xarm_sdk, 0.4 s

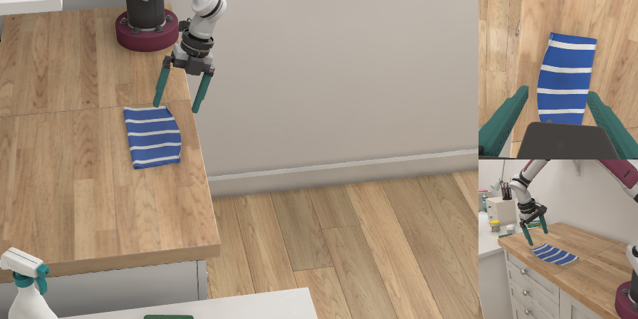R 360 -311 940, -18 -28 -94, -61 -72 33, 80. Camera 1312 -1407 1966, -45 63 -63, 81 58 0
arm.set_servo_cartesian([359.6, -310.9, 939.9, 160.5, -2.4, -39.8])
arm.set_gripper_position(847)

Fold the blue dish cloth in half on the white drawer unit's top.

arm.set_servo_cartesian([292.2, -268.6, 983.0, 169.0, -0.1, -40.5])
